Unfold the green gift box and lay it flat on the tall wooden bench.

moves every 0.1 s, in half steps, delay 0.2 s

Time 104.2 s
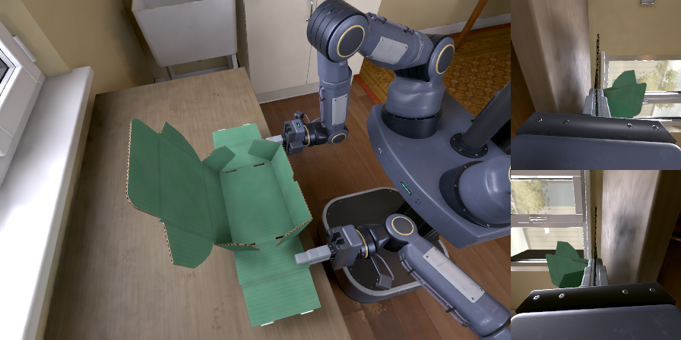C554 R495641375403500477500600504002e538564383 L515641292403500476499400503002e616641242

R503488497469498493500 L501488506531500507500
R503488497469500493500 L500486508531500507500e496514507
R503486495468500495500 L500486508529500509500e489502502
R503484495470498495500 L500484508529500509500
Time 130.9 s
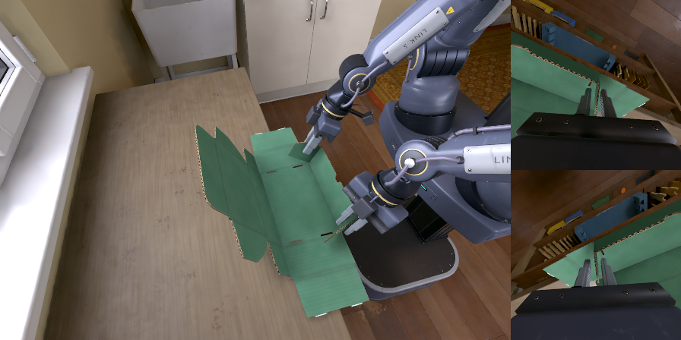C554 R530639368463592491489486402019e604527377 L544639310462592491554514417016e610534277

R502498500500500500497
L502500500500500500497
R502498500500500500496 L502500500500500500497
hold
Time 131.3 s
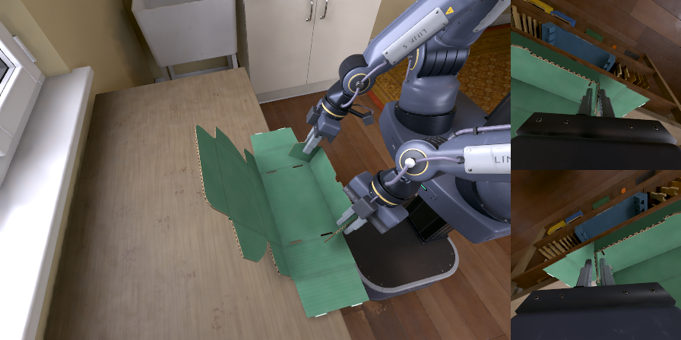C554 R530639368463592491489486402015e604527376 L543639310463592491554514417012e610534277

R502498502500500500497 L502498502500500500497
L502498502500500500497
R502500502500500502497
hold
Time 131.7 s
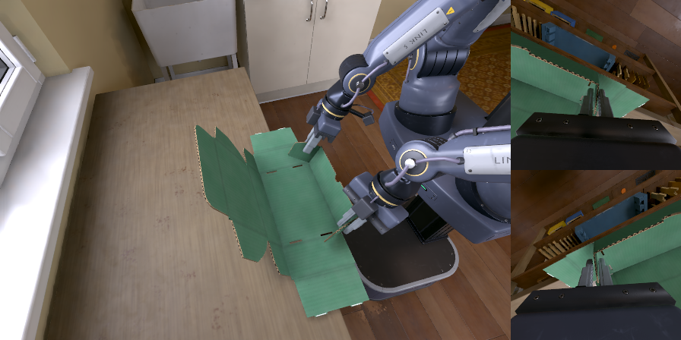C554 R530639368463592491489486402011e604527376 L544639310463592491554514417009e610534277

R500498500500500500497 L502498500500500500497
R500498500498500500497
hold
R502500502500500500497 L502498502500500500505
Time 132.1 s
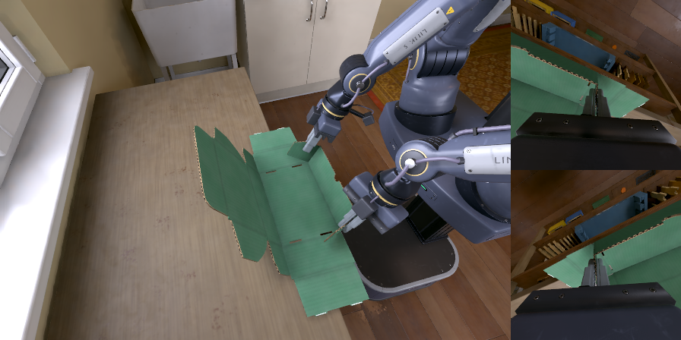C554 R529639368462592491489486402005e604527377 L544639310463592491554514417002e610534277

hold
R502498500 L502500502500500500500
hold
R502498500500500500505
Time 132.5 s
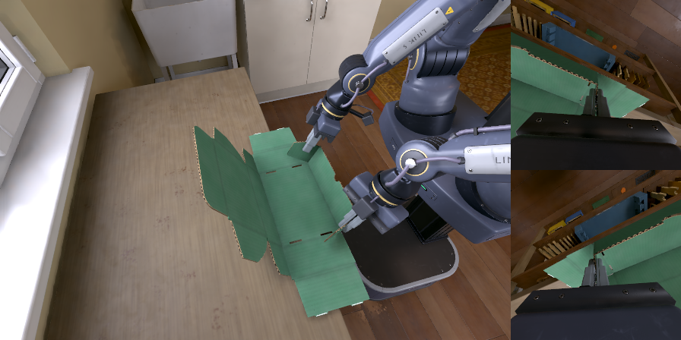C554 R529639368463592491489486402002e604527376 L544639310463592491554514417002e610534277

hold
hold
hold
hold
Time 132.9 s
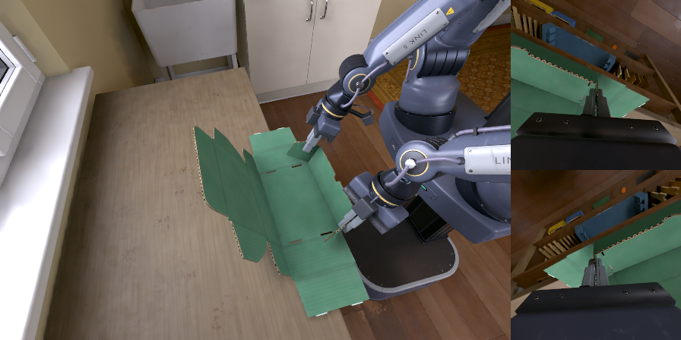C554 R529639369462592491489486402002e604527376 L544639310463592491554514417002e610534277

R502500502496506499500 L500498498502492500500
R501500504493514496500 L501498496504486499500
R501500506491520494500 L503500497509478498500
R502500509489526493500 L505500495511472498500
R502500509490530492500 L505500495513470499500
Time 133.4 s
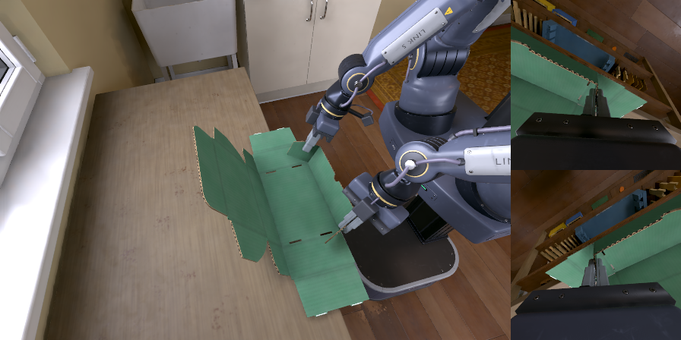C554 R529639369464593491479483404002e604528375 L544640309464593491562517423002e610534277

R502500509490530492500 L506500493513468497500
R502502509490530492500 L505500495511470496500
R504502509489530493500 L505500495511470498500
R504502509491530494500 L507500497511470498500
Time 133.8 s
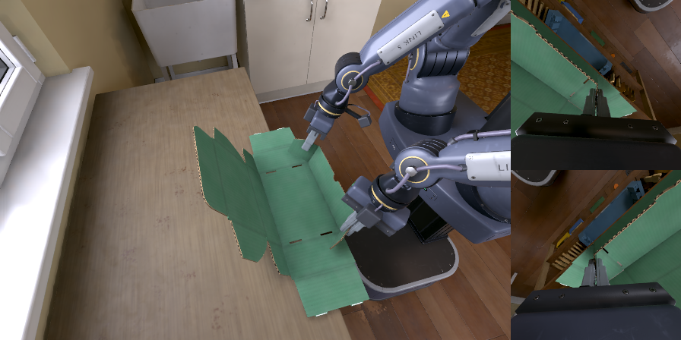C554 R529640371468594492457478413002e604530372 L545640308468594492578522441002e611534276

R505502507492530492500 L507502495511468496500
R505502507492530492500 L507502497511468496500
R505502507492530492500 L509502498511470496500
R506500508491530494500 L509500498511470496500
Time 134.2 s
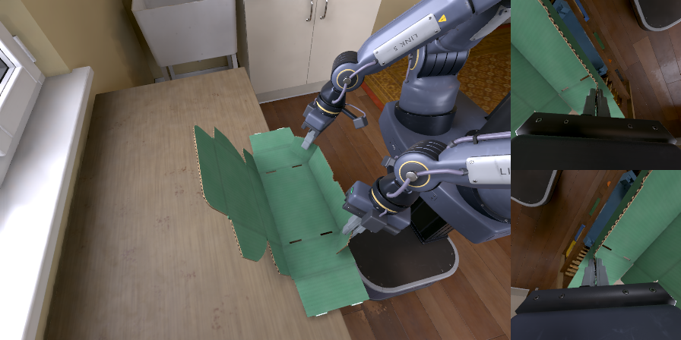C554 R530640372471596493437476426002e604532368 L546640307471595493590525463002e611534277

R507500506491530494500 L509500498509470496500
R507500506493530494500 L511502498509468496500
R507500506494532492500 L511502498509468496500e499504494
R507500506494532492500 L508502500509468496500
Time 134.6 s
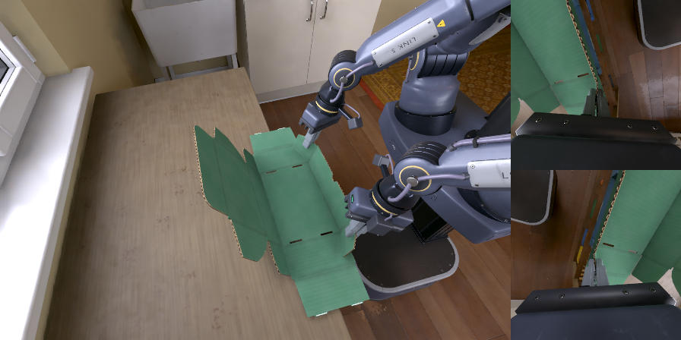C554 R531641373475597494421476444002e605534365 L547641306475597494596524487002e612533277

R505502505493532494500 L508502500509468496500
R507502506493530494500 L508500500507468495500
R507500506493530494500 L510498502507470495500
R507500506495532493500 L510500502507468495500
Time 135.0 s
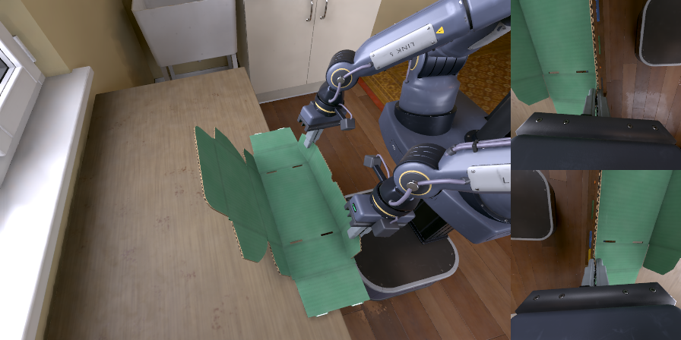C554 R532641374479598494409478466002e606537361 L549641306478597495597522512002e612533277

R507500504495532493500 L508500502507468495500
R507502504495532495500 L508500502507468495500
R507502504495532495500 L508498502507468495500
R507500504497532495500 L507498504507468495500
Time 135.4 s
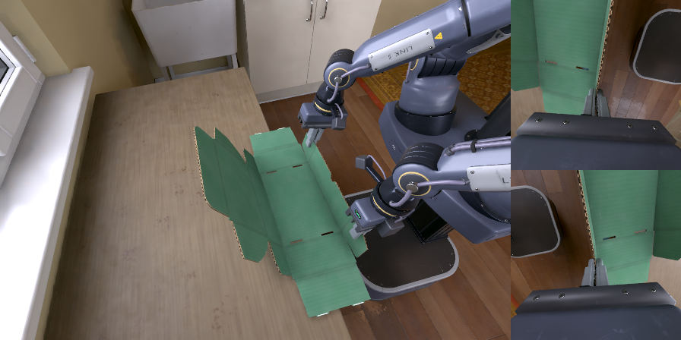C554 R534641374483598495402482490002e606540358 L550642306482598496591518536002e611533278

R508500502497530495500 L507500504507468495500
R508500502499526496500 L507500504505474497500
R505500503499518496500 L505500503503482497500
R503500503500510498500
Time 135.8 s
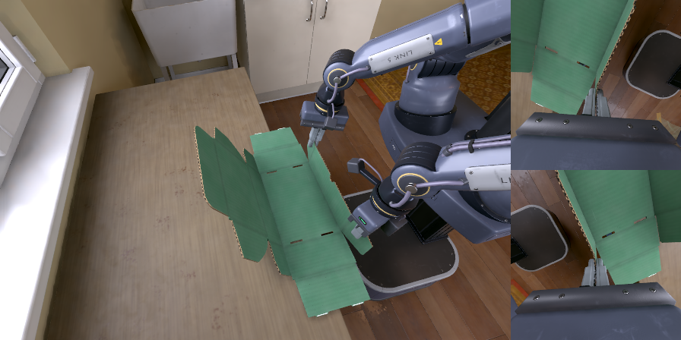C554 R535641374486599496402486512002e607543355 L551642307485599497581514556002e611532279

hold
hold
R501500504501494504500 L502498500500504502500
R499500504500488508500 L502498500497510505500
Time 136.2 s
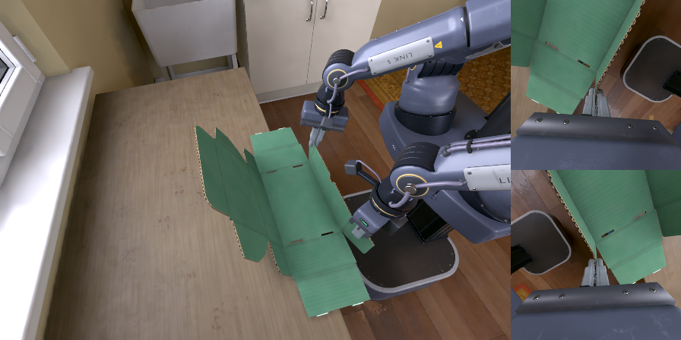C554 R535642374487599496402488517002e607543355 L552642307486599497579513560002e611532279

R501500504501484513500 L502498500493516511500
R501500504500480516500 L500500500493522513500
R501500504502476517500 L500498500491524514500
R499500504502476517500 L500498500491524514500
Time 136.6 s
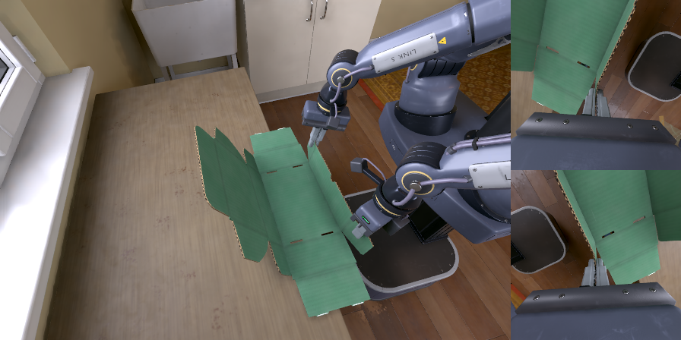C554 R535642374479598494402479505002e609540357 L551642307479598495584521549002e613531280

R499500504502478517500 L500498500489522514500
R501500504504478517500e503472533 L500498500489522514500
R501498504503482515500 L502498500492518510500
R502500502502486511522 L502498500492512506522
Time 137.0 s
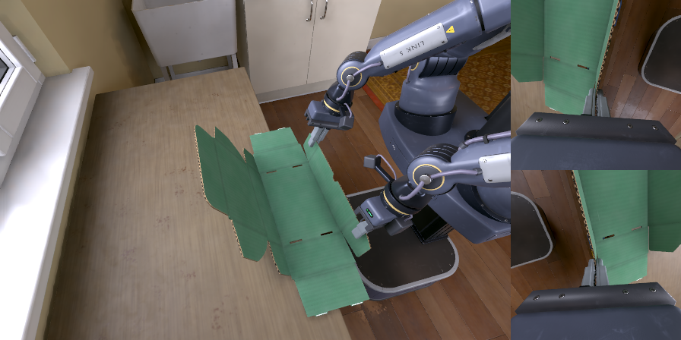C554 R535642375468594492406467488002e610535363 L551642307467594492589533532002e615529281

R500500502 L502500500497506503500
R500498502500498502500
hold
hold
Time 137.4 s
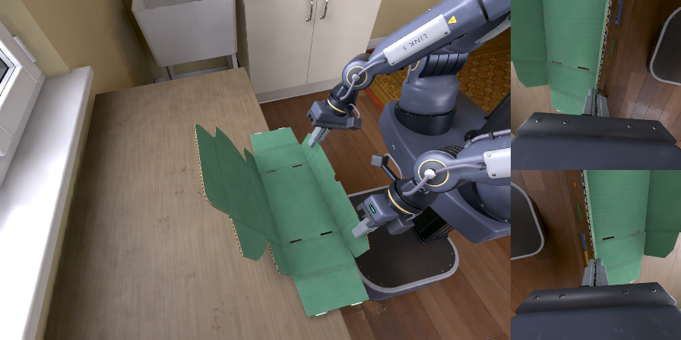C554 R535642375464593491409463481009e610533366 L551642307463593492589538526002e615529282

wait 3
L502498500
R502498500 L502498502
R505490503 L499498514
R509480504 L496498528498500500503
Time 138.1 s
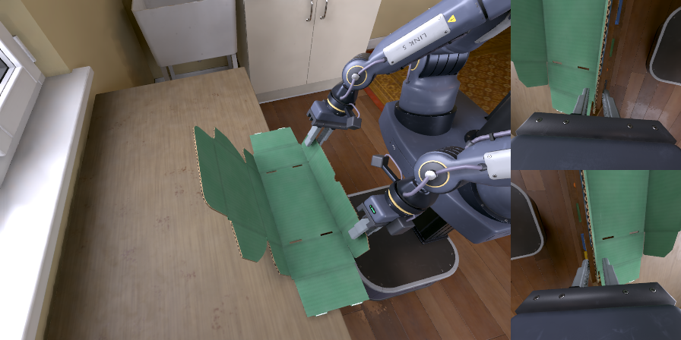C554 R535642375464593490409463482024e610533366 L551642307464593492589537526024e615529282

R514472503 L492498537498502500500
R515466505 L490498543
R515464505 L489498547
R516464504 L489500551500502500497
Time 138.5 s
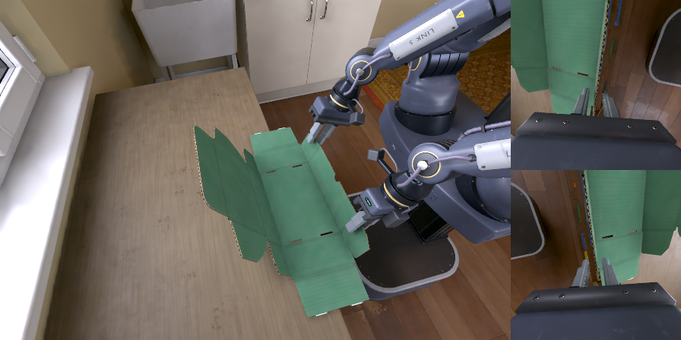C554 R537637375464593490409463481024e617531367 L550642313464593491590537525024e611530284

R515462505 L488500553
R515462505 L488498553500502502493
R513468505 L491498549
R509476504500500500487 L492498543498502500500
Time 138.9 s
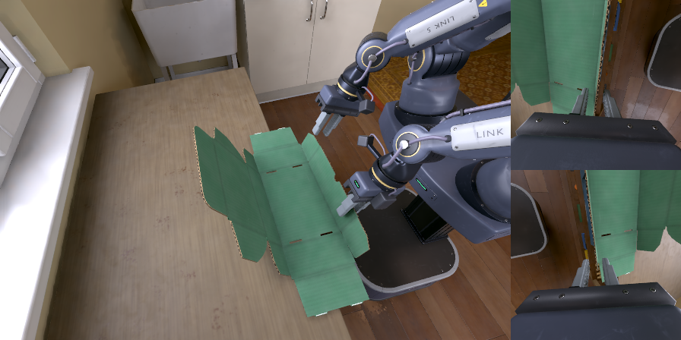C554 R540629376464593490409463482024e625531368 L547642323464593492590537524020e604531289

L492498537e475510513
R502496500 L493500531
L496500520
hold
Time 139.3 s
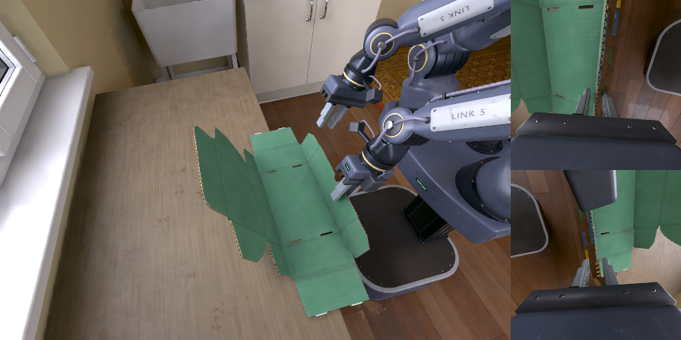C554 R541625377464593490409463481021e628531369 L545642332464593491590537523020e598533293

hold
R502500500500500500489 L502498500500500500480
hold
hold
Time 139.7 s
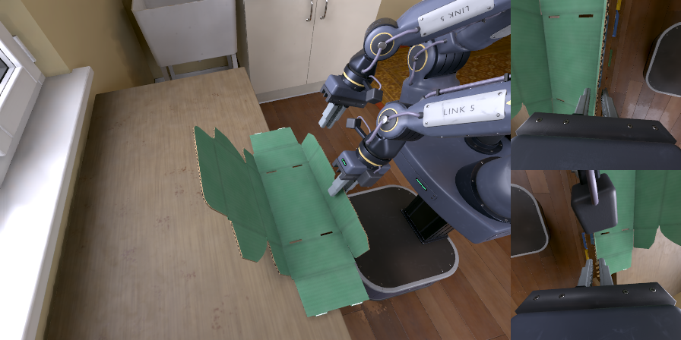C554 R541625376464593490409463482004e628531369 L544642334464593491590537523020e598533293

hold
hold
hold
hold
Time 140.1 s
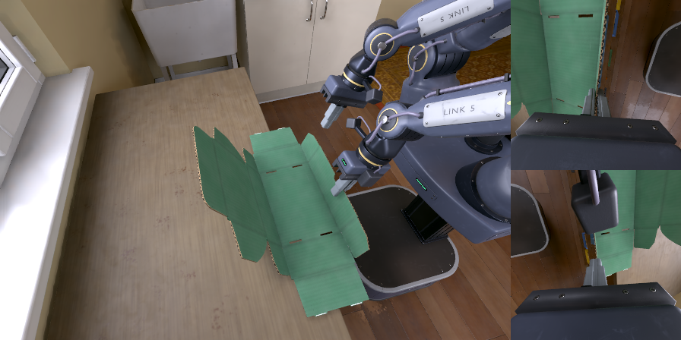C554 R541625376464593490409463481000e628531369 L544642334464593491590537523003e598533293

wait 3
R500498500
hold
hold
R502498500
hold
hold
R498500498500498502500
R488500489499496506500
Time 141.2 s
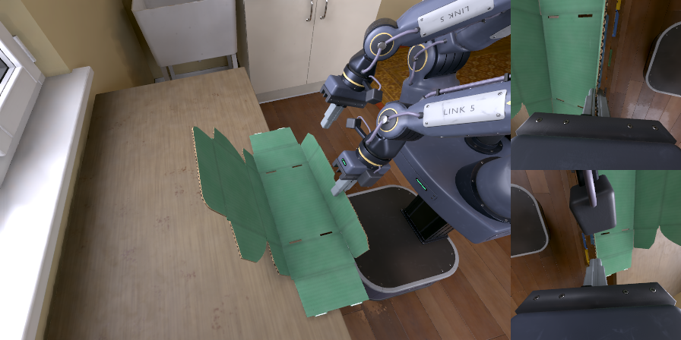C554 R541625376464593490409463481000e628531368 L544642334464593491590537522002e598533293

R472500477496492509500e482498500
R458500468493488515500
R447498461492488519500e461492508
R436496455493488523500
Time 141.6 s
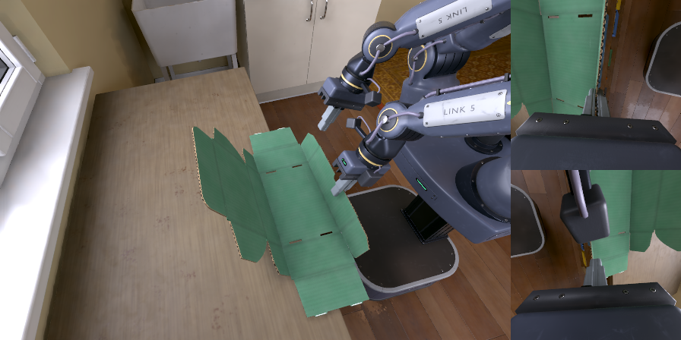C554 R537625372460591487412458478000e624530369 L544642334464593491590537522002e598533293

R429494451492488527500
R424490454491492529500
R424486464496498528500
R426486473498504526500e438492531
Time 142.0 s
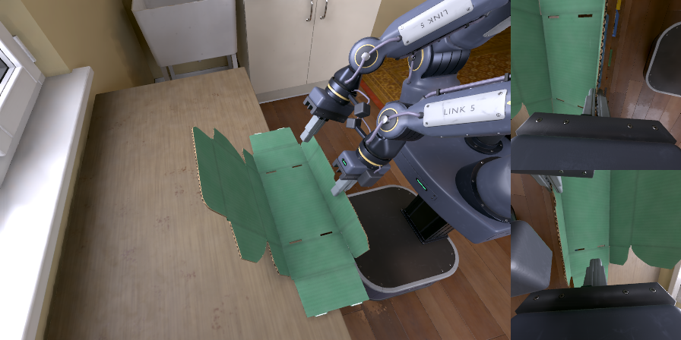C554 R522625362446581477423442474000e613528373 L544642334464593491590537522002e598533293

R434488483501508521500e435490545
R443492497503514513500e436492549
R458496505505518503500e442494548
R475502511507518495500
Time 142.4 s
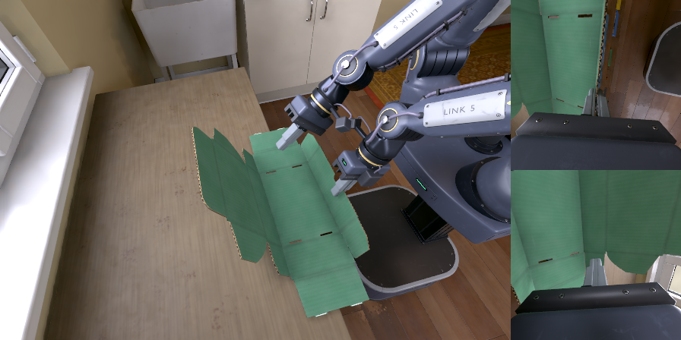C554 R507623357433571480433430477000e599526381 L544642334464593491590537523002e598533293

R495508511507516485500e453496547
R509508506507512479500e458498550
R522508501504508472500e464500549
R531506497501502469500
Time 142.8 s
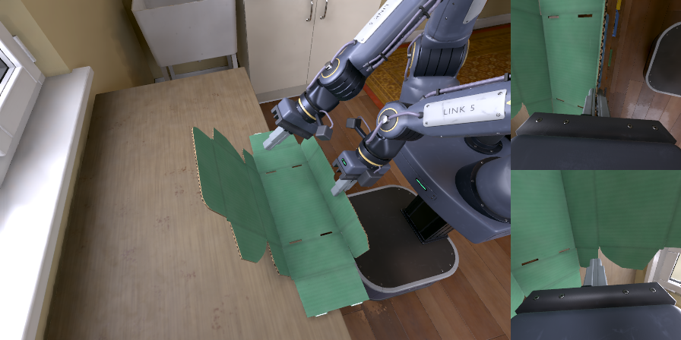C554 R502624359436576492425436483000e589525391 L544642334464593491590537523002e598533293

R535500489498498471500e477500540
R534496487497496475500
R530496486497496479500
R523494491498496483500
